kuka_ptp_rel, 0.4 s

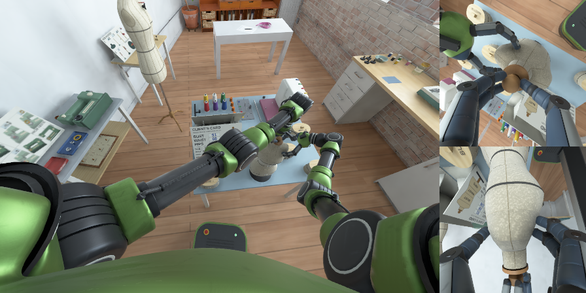R joints 31 29 59 64 -86 155, 588 -317 354, -17 80 -57, -98 -20 1, 72, tips 0 -47 145, 12 45 146, -12 39 147. L joints -44 63 30 -5 -115 -12, 579 -264 448, 16 -24 -96, -54 79 -29, 21, tips 0 19 145, 12 -18 146, -12 -20 146. Torso joints 845. Base. Camera 104 3 1096, 52 5 -85, 9 -100 0

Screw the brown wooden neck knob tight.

R: PTP_REL {A1 0.00, A2 -0.04, A3 0.08, A4 0.00, A5 -0.01, A6 0.03}
R: GRIP(57.1)
L: PTP_REL {A1 0.12, A2 -0.72, A3 1.49, A4 -12.19, A5 14.71, A6 -50.84}
L: GRIP(6.7)
